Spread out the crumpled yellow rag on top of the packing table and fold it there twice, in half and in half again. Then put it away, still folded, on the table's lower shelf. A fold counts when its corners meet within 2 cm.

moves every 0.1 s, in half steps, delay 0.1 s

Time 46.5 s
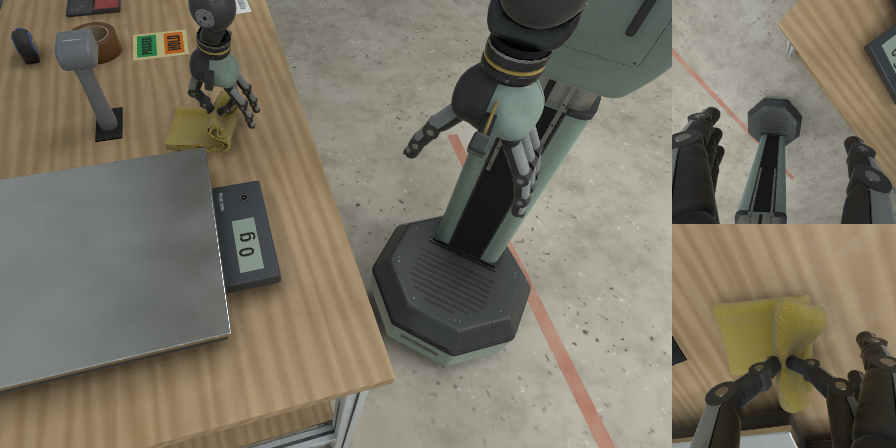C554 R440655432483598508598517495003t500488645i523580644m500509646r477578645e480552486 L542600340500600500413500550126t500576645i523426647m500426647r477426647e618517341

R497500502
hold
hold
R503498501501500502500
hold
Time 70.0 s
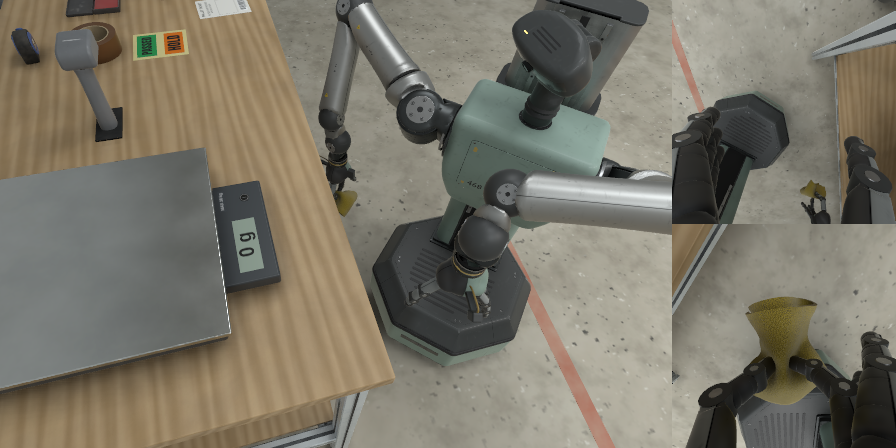C554 R512785482504600498546500589010t500484644i523585642m500512646r477584643e520651527 L561700343500600500400500500126t500576645i523426647m500426647r477426647e635613335

Re542538529
Re543544526
Re545548525
Re549552525
R503498501e546554519
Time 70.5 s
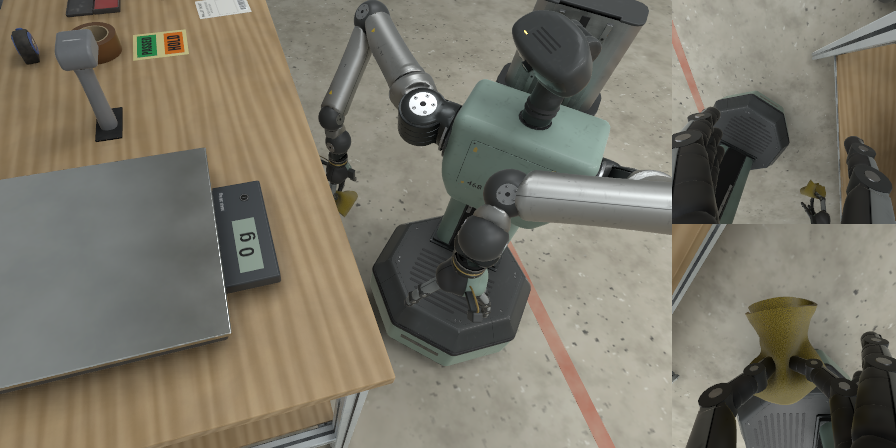C554 R512785482504600498545500589010t500484644i523585642m500512646r477584643e533663535 L561700343500600500400500500126t500576645i523426647m500426647r477426647e635613335

Re541554515
Re531540510
Rm500482492
hold
hold
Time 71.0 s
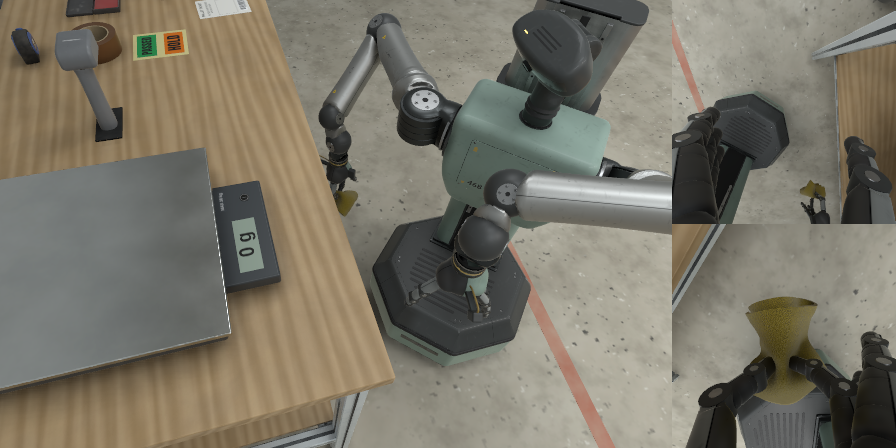C554 R512785482504600498545500589010t500484644i523585642m500512646r477584643e540671537 L561700343500600500400500500126t500576645i523426647m500426647r477426647e635613335

hold
hold
R483498503502498503500e478486494 L503500501500492500500
R462496506503494510500e461470488 L502500499500482500500
R439492510507488517500e449452484 L500498500500474500500
R424490512509484523500e443448478 L503498501500468500500
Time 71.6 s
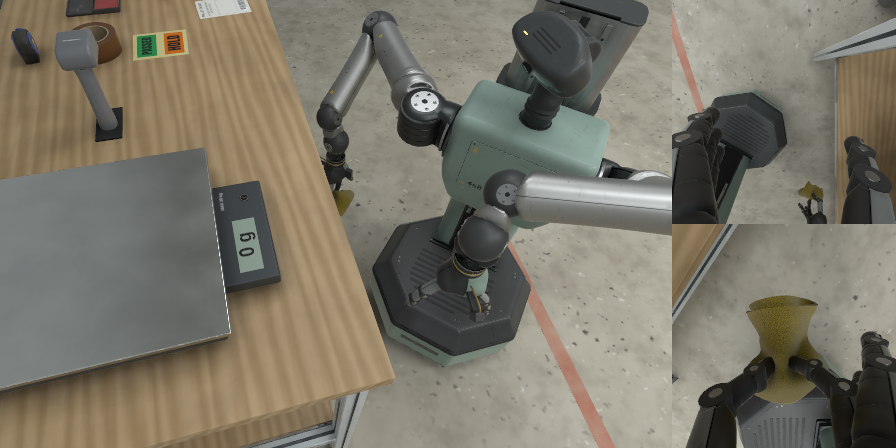C554 R508785483501600499544500590010t500483644i523585642m500512646r477584643e536668536 L561700343500600500400500494126t500576645i523426647m500426647r477426647e635614335

R417492512508482525500 L503500501500464500500e499498503
R417494512508482525500 L503500501500464500500e502492511
R416492515510484524500t500512495 L504496502498470501500
R419490515509484523500 L503498501498480501500
R434492511507486519500 L502500499500490500500
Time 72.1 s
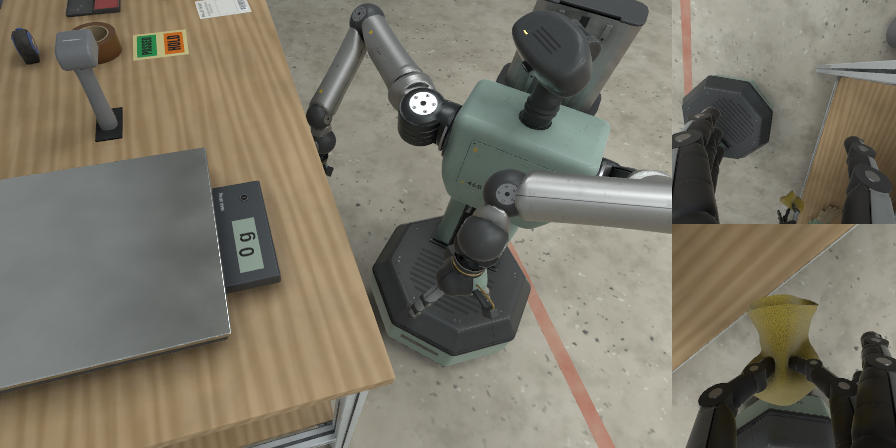C554 R485783486479598506529501596010t500483644i523585642m500512646r477584643e527663533 L561700343500600500407500463126t500576645i523426647m500426647r477426647e635613335

R454494508506490515500
R477496504
hold
R501498502499500503500
R503498501
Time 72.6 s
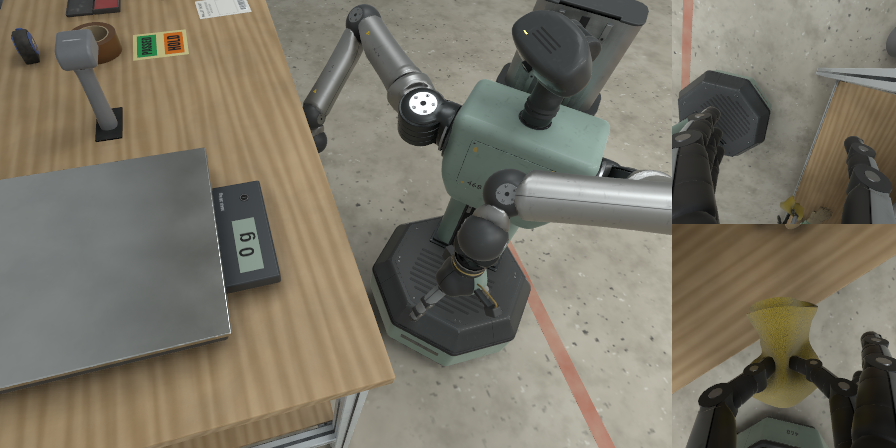C554 R474782488469595508522499598010t500483644i523585642m500511646r477584643e525663532 L561700343500600500409500459126t500576645i523426647m500426647r477426647e635613335

hold
hold
hold
hold
hold
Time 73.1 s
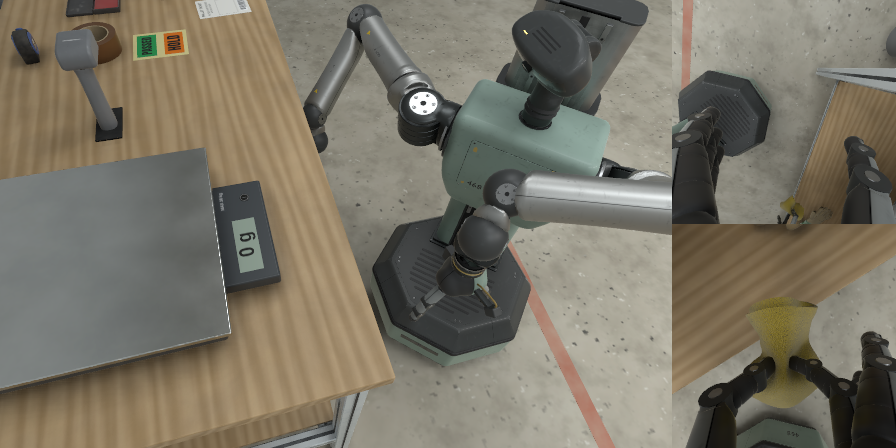C554 R474782488468594507522500598010t500483644i523585642m500511646r477584643e525663532 L561700343500600500409500459126t500576645i523426647m500426647r477426647e635613335

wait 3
R484504496501492502500e496512500
R462510490500484504500
R440516484500478507500
R424520482501472509500
R418522479500470512500e460526484
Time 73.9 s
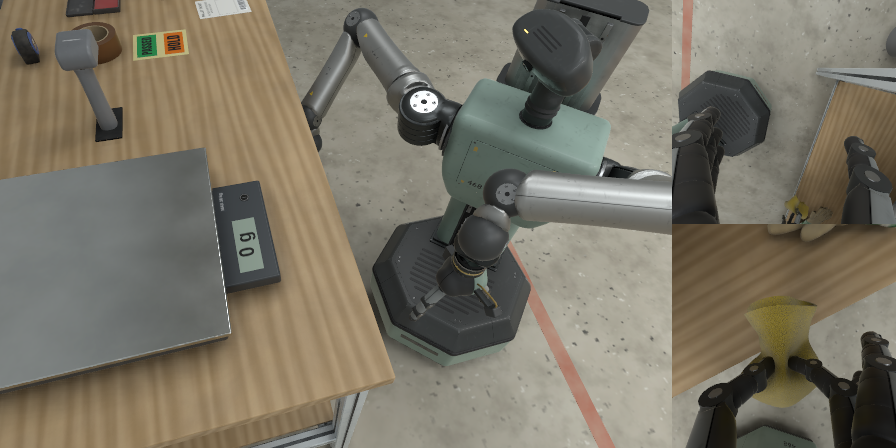C554 R466784486465593504512500599010t500483644i523585642m500511646r477584643e522666531 L561700343500600500409500459126t500576645i523426647m500426647r477426647e635613334

R421524479500472512500e462528483
R434526486501476509500
R452528489500484507500e455510475
R470532492500490504500e449498468
R484536496e447500464
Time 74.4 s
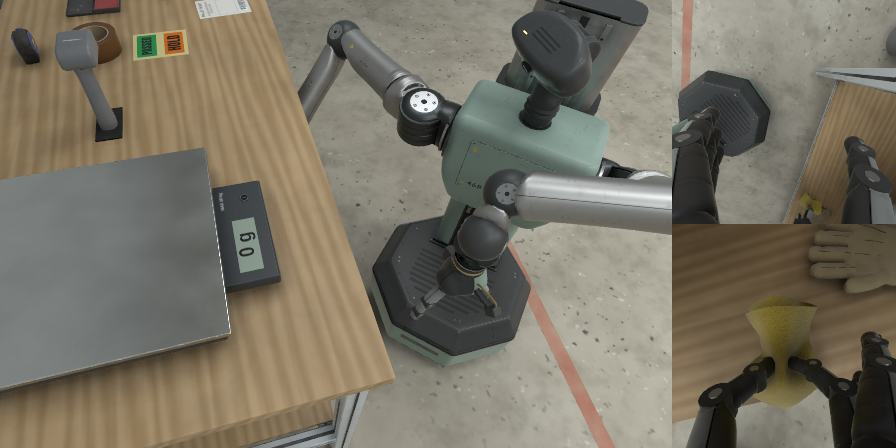C554 R446792481457590495489500599010t500483644i523585642m500511646r477584643e511671526 L561700343500600500409500459126t500576645i523426647m500426647r477426647e635613335

R491538496e451504464
R492536498e452502461
R495530499e458502464
R496520498e470502473
R500510500
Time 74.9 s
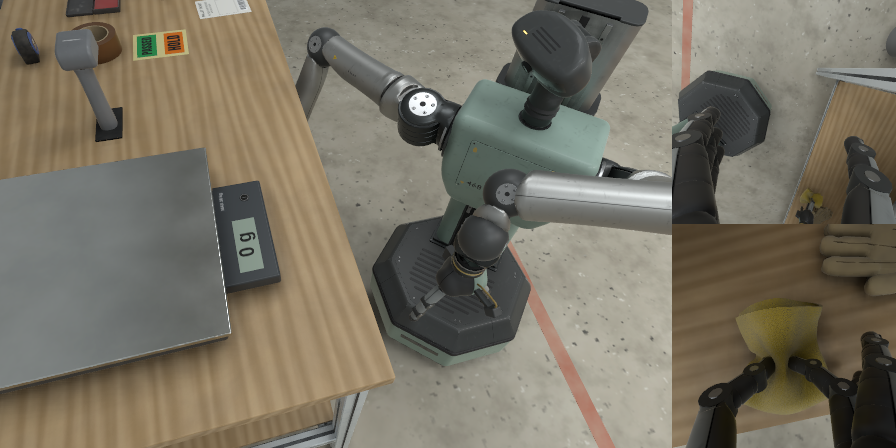C554 R443802480457590495488500599010t500483644i523585642m500511646r477584643e498671516 L561700343500600500409500459126t500576645i523426647m500426647r477426647e635613335

hold
hold
hold
R500498500t500509496i500502498m500487494r500506496
Rt500496500i500508495m500503499r500507496
Rt500481501i500515489m500522501r500513491e493496492
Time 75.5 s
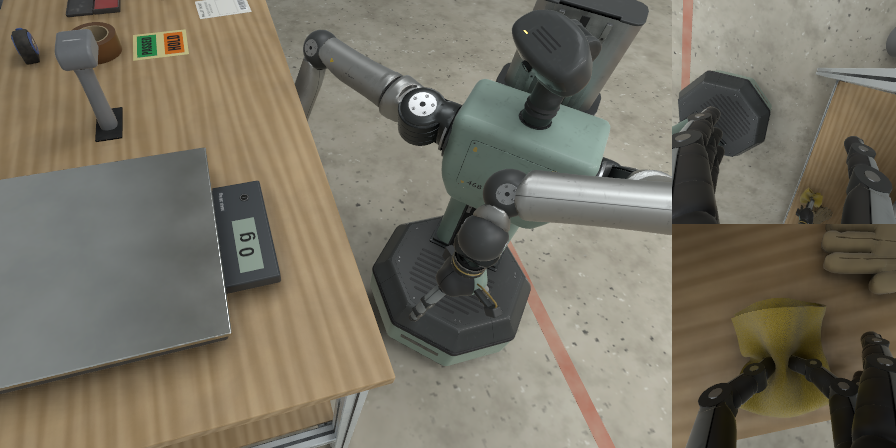C554 R443804480457590495488500599010t500483644i523585642m500511646r477584643e496671514 L561700343500600500409500459126t500576645i523426647m500426647r477426647e635613335

Rt500476500i500515489m500528501r500518486
Rt500475499m500529500r500513489
Rt500479499i500507494m500516500r500509493
Rt500489499m500506500
Rt500498500i500502498m500499500
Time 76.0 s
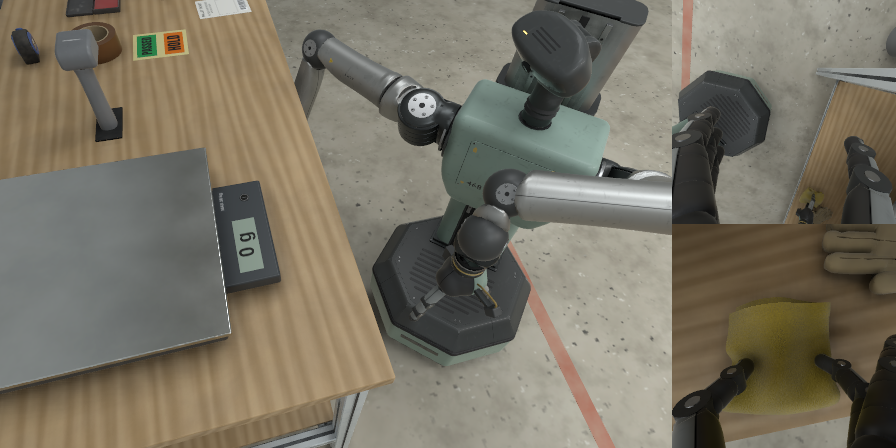C554 R443804480457590495488500599069t500455644i523602630m500542647r477602629e495671514 L561700343500600500409500459126t500576645i523426647m500426647r477426647e635613335

R500496500
Rt500509500i500499501m500490499r500497503e494498494
R502496499t500514499i500494505m500482497r500494505
R502496499t500514499m500481497r500494505e493494492
Rt500499501i500501499m500506501r500502498e488494488
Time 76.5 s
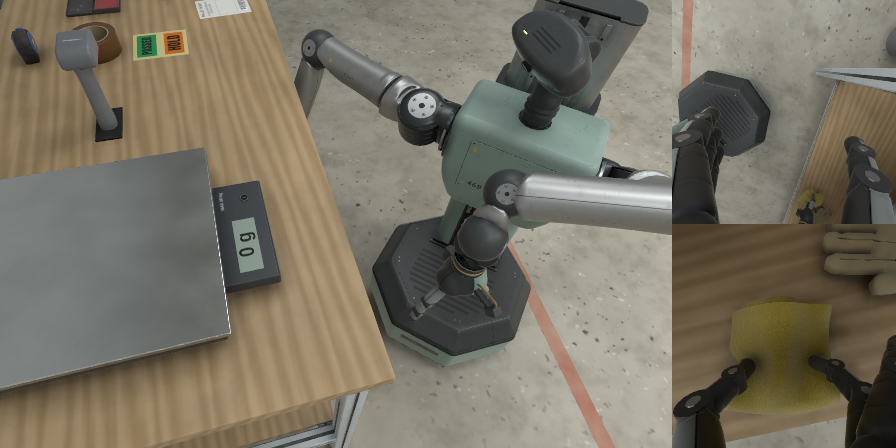C554 R443804480457590495488500599049t500463644i523600632m500530645r477599632e495670513 L561700343500600500409500459126t500576645i523426647m500426647r477426647e635613335

Rt500493501m500514502
R503490501m500515502
R508480502
R515468503
R523456503
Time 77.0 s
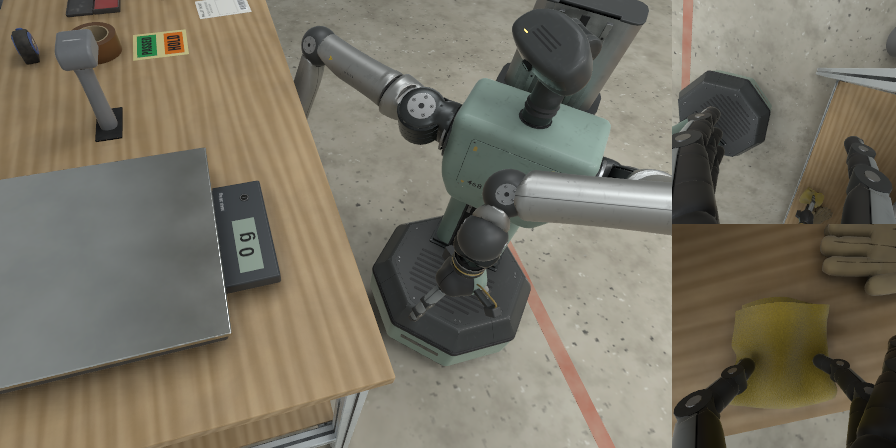C554 R444800480457590495488500599063t500459645i523602630m500539646r477602629e496667514 L561700343500600500409500459126t500576645i523426647m500426647r477426647e635613334

R523454503
R518464503
R513478502
R507490500
hold
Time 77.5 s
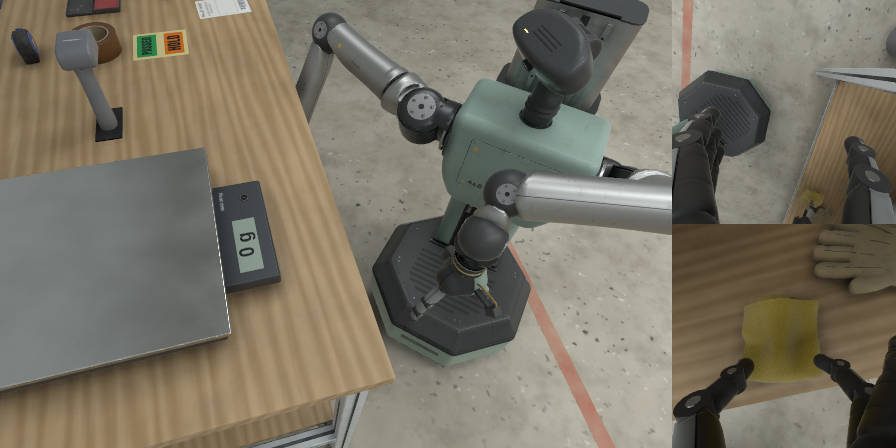C554 R448792481457590495488500599063t500458645i523602630m500539646r477603629e502662518 L561700343500600500409500459126t500576645i523426647m500426647r477426647e635613334

hold
hold
R493500511499500503500
R485502522499500505500
R476506535499500505500
R471508542500502507500
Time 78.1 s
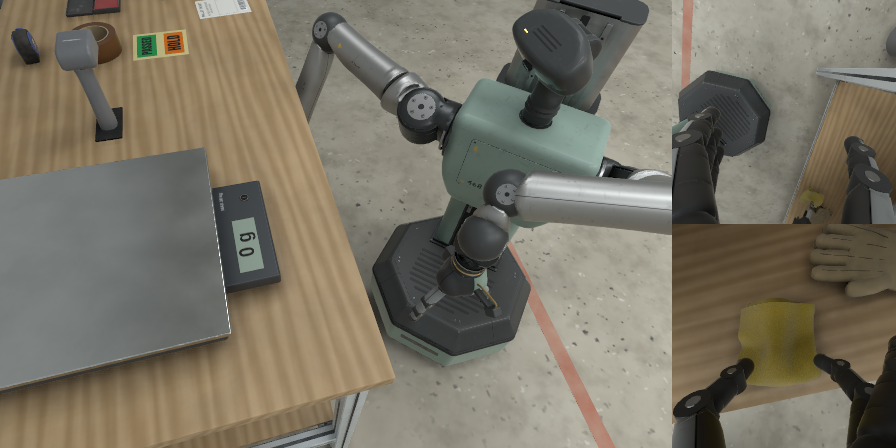C554 R447793483455589495488500599063t500458645i523602630m500539646r477603629e502662519 L561700343500600500409500459126t500576645i523426647m500426647r477426647e635613334

R475508536499502505500
R481504527499500505500
R492500514
hold
hold
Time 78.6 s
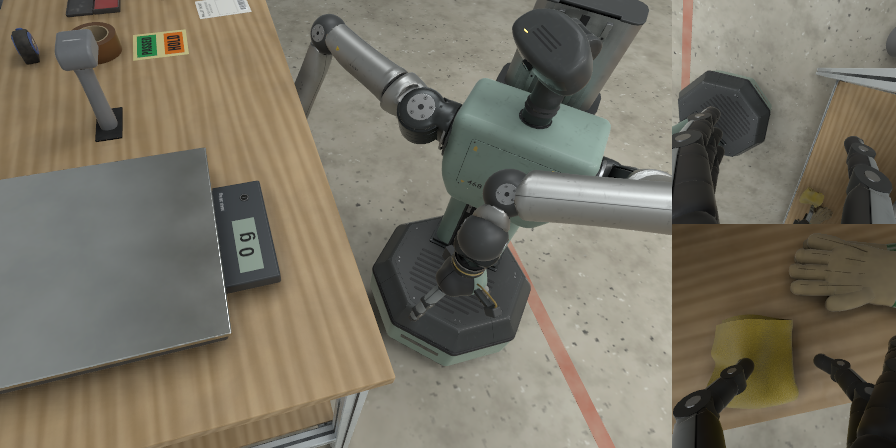C554 R441795491452587494488500599063t500458645i523602630m500540646r477603629e501663518 L561700343500600500409500459126t500576645i523426647m500426647r477426647e635613334

hold
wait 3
R502502499e504508502 L501504502e499506505
R500514500e504522502 L501518502e499520505
R500530500e501536502 L503532501e499536503
R501540502e499544498 L502540499e498542501
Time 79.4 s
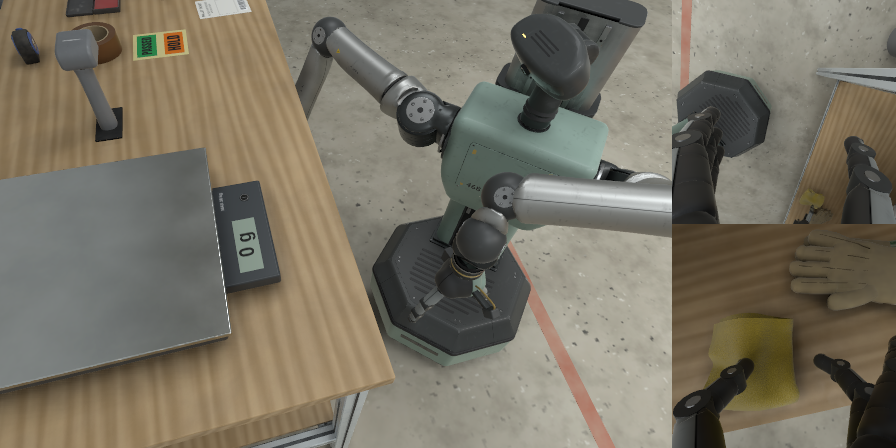C554 R440798491451587494488500599063t500458645i523602630m500540646r477603629e502665518 L561703343500600500409500459126t500576645i523426647m500426647r477426647e635615335

R503538501e500542500 L502538499e498542501
R502528499e500532500 L503528501e498532501
R500512500 L503512501
R501502502
L501500502
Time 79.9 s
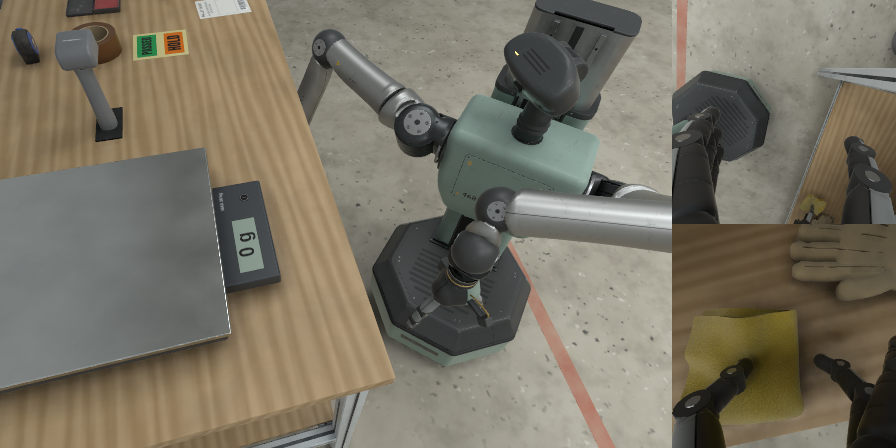C554 R440805491451587494488501599063t500458645i523602630m500540646r477603629e502673518 L561710343500600500409500459126t500576645i523426647m500426647r477426647e635624335

hold
hold
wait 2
R503490501
R505480501t500501500
R511470503
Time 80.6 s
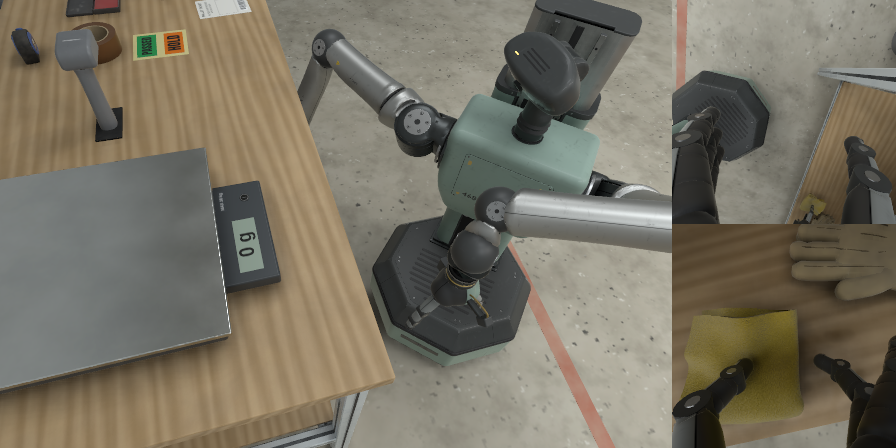C554 R441804491451587494488501599064t500458645i523602630m500540646r477603629e502673519 L561711343500600500409500459126t500576645i523426647m500426647r477426647e635624335

R515460503
R523454500e533474517
R527452498e539468519
R524460498e530474512
R518472499e521482508
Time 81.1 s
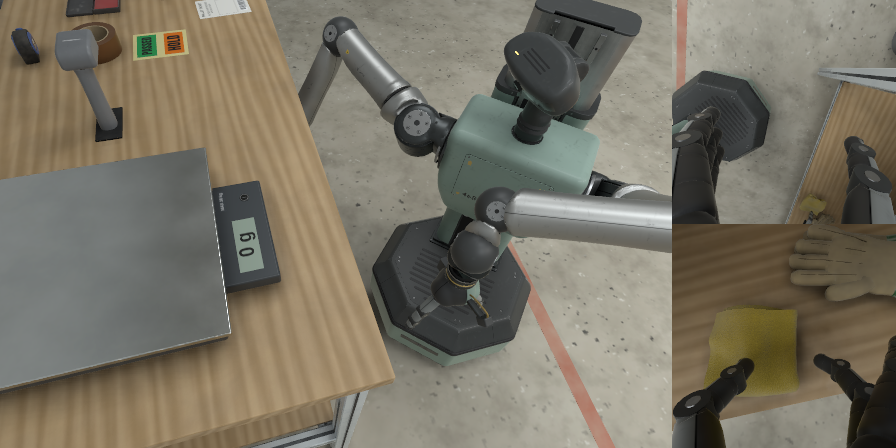C554 R445794491451587494489500599063t500459645i523602630m500540646r477603629e510665523 L561711343500600500409500459126t500576645i523426647m500426647r477426647e635624335

R511486498
hold
hold
hold
R484504493499500503500
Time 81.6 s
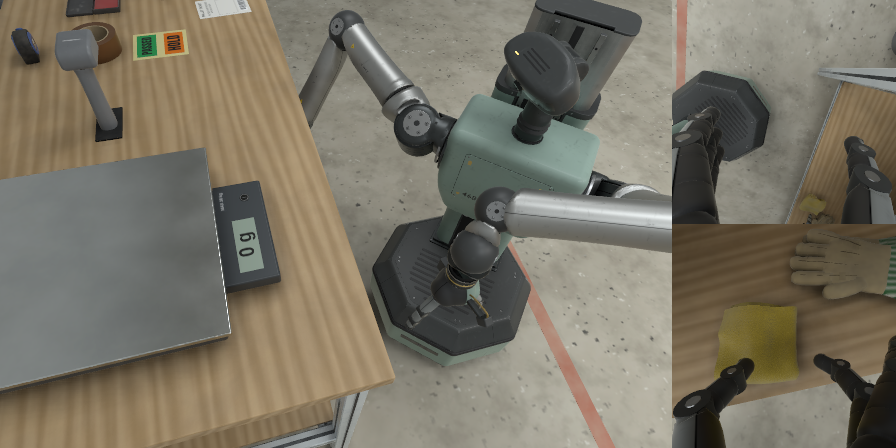C554 R448791490451587494488500599063t500459645i523602630m500540646r477603629e513663524 L561711343500600500409500459126t500576645i523426647m500426647r477426647e635624335

R464514486499500505500
R446526479500500507500
R439530475501500509500
R457532481500500507500
R479534492
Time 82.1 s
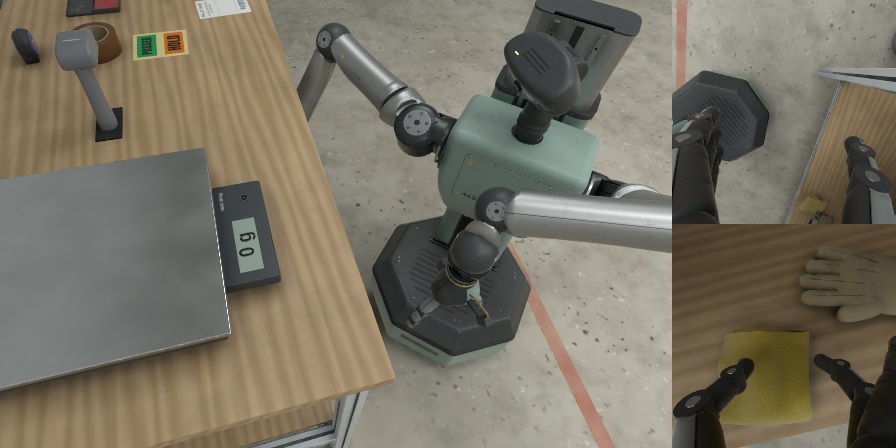C554 R436797486447584493488500599063t500459645i523602630m500540646r477603629e505669520 L561711343500600500409500459126t500576645i523426647m500426647r477426647e635624335

R488534495e474528483
R492532498e477528484
Re489518493
R503496501
R514472504t500499500
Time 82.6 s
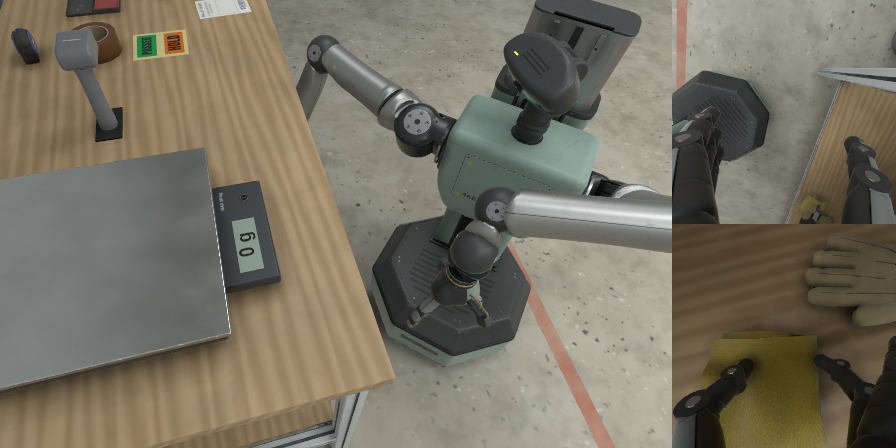C554 R433804485446584493488500599063t500459645i523602630m500540646r477603629e498676516 L561711343500600500409500459126t500576645i523426647m500426647r477426647e635624335

R522456506
R523456507
R516468504
R508484502
hold
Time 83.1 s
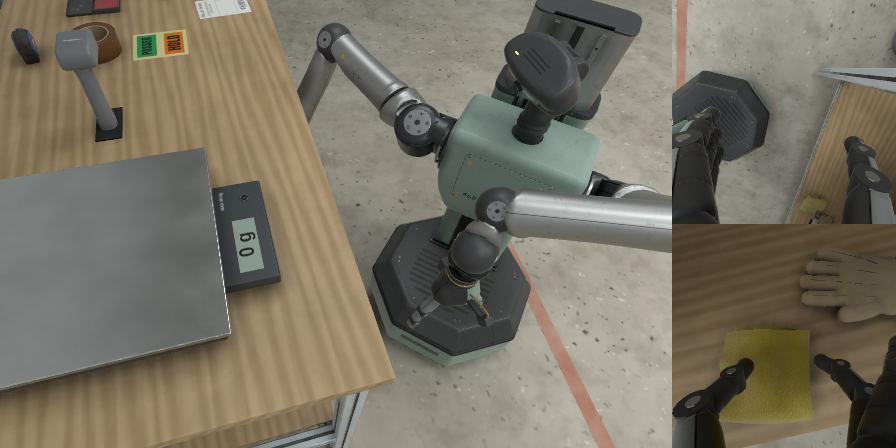C554 R438796486446584494488500599063t500458645i523602630m500540646r477603629e505670520 L561711343500600500409500459126t500576645i523426647m500426647r477426647e635624335

R500496500
hold
R504496500
R519496505
R539492514
R562488522e534480519
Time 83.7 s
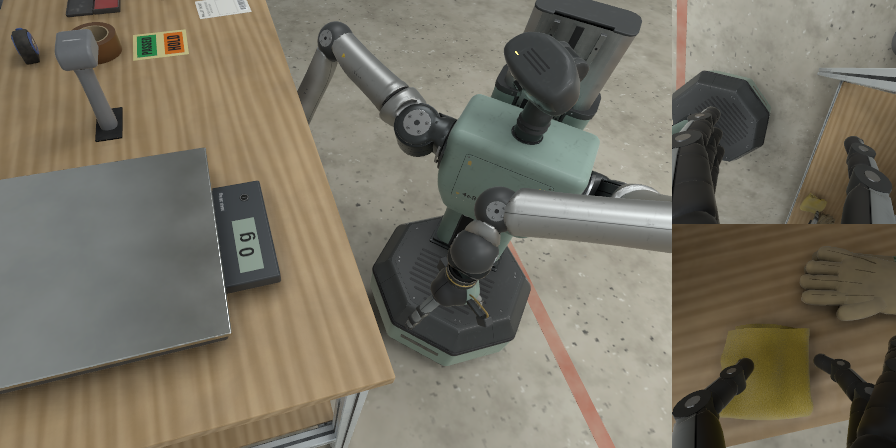C554 R439795486446584493488500599063t500458645i523602630m500540646r477603629e506669521 L561711343500600500409500459126t500576645i523426647m500426647r477426647e635624335

R581488527502500499500e543476521
R581490527501504495500e541474518
R573494526500508488500
R567498523498514480500
R562502522499516475500
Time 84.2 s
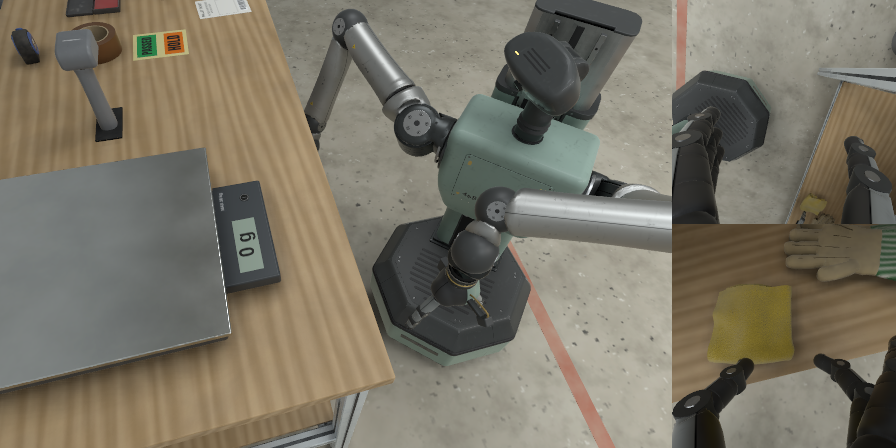C554 R458793493450586496492500600063t500458645i523602630m500540646r477603629e516662525 L561711343500600500409500459126t500576645i523426647m500426647r477426647e635624335

R558502524501518474500
R555502523501518474500
R545502518499514478500
R533502513500510484500e498496497
R518500508
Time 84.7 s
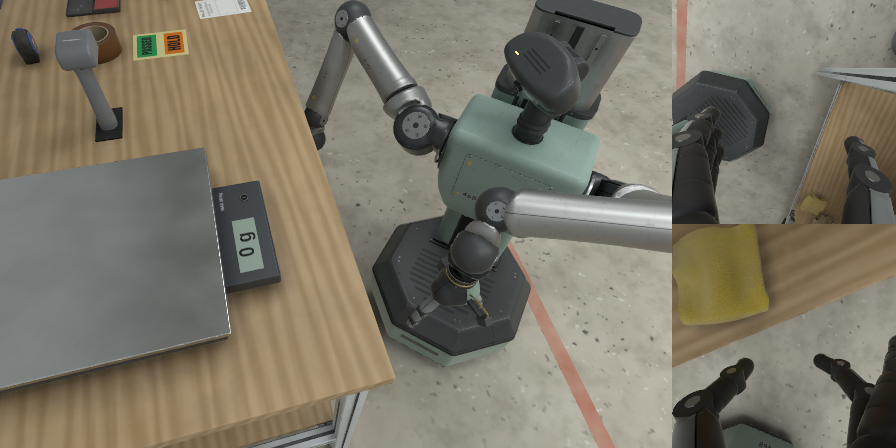C554 R473794499470595501507501600063t500458645i523602630m500540646r477603629e517656524 L561711343500600500409500459126t500576645i523426647m500426647r477426647e635624335

R505498501501502497500
hold
hold
hold
hold
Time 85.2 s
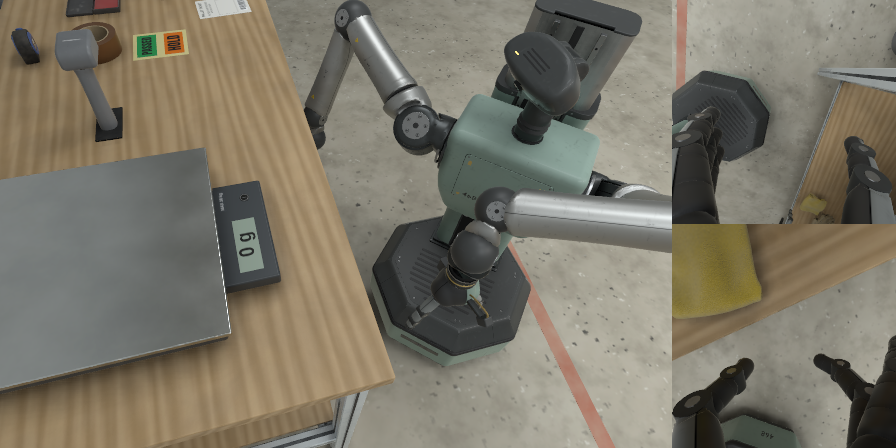C554 R476794500474596503509500600063t500458645i523602630m500540646r477603629e517656523 L561711343500600500409500459126t500576645i523426647m500426647r477426647e635624335

hold
hold
hold
hold
hold
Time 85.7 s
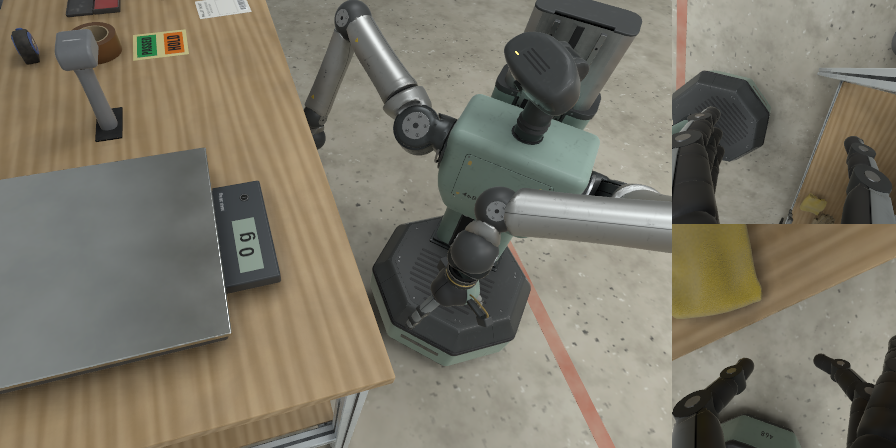C554 R476794500474597503509500600063t500458645i523602630m500540646r477603629e517656523 L561711343500600500409500459126t500576645i523426647m500426647r477426647e635624335

hold
hold
hold
hold
hold
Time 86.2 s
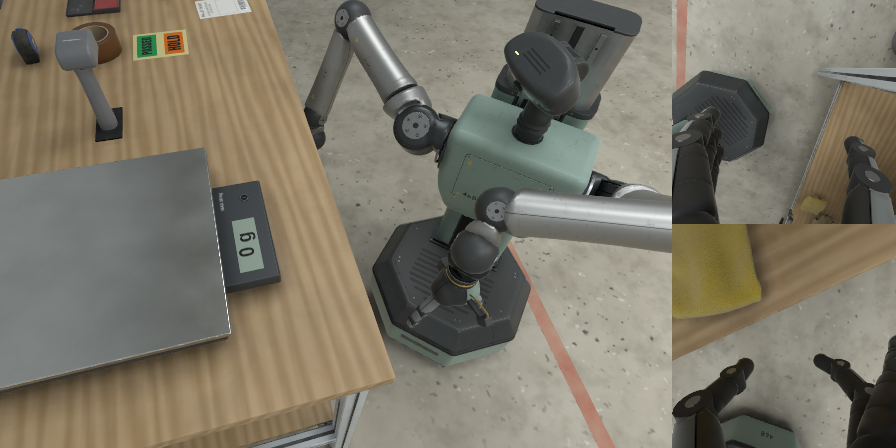C554 R476794500474597503509500600063t500458645i523602630m500540646r477603629e517656523 L561711343500600500409500459126t500576645i523426647m500426647r477426647e635624335

done
